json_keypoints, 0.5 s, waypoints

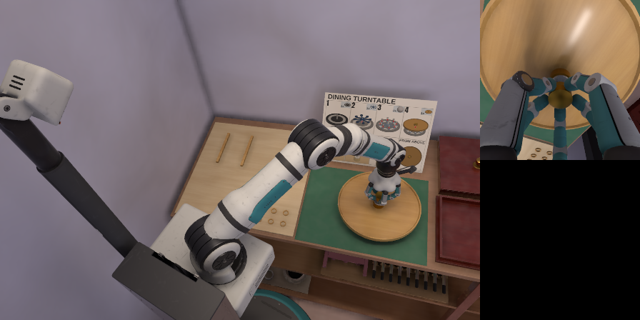R 623 -279 113, 0 0 -100, -98 19 0, 32, tips 0 -22 146, 22 -6 147, 14 21 147, -15 21 147, -23 -7 147. Base. Camera -185 -410 1352, 45 44 -78, 52 -84 -17
{"arm": {"points": [623.1, -279.3, 232.7, 648.4, -284.2, 112.7, 597.1, -274.5, 112.8], "thumb": [0.0, -22.0, 145.8], "index": [21.6, -6.4, 146.6], "middle": [13.8, 20.6, 147.4], "ring": [-14.9, 20.8, 147.4], "little": [-23.1, -7.1, 146.6]}, "base": [0.0, 0.0, 0.000]}

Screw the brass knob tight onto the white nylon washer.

{"arm": {"points": [623.4, -279.7, 232.9, 650.5, -262.9, 112.8, 595.5, -297.0, 113.0], "thumb": [0.0, -28.7, 146.4], "index": [28.0, -8.5, 146.1], "middle": [18.0, 25.0, 146.0], "ring": [-18.4, 24.9, 146.0], "little": [-29.7, -9.3, 146.1]}, "base": [-0.1, 0.0, 0.000]}
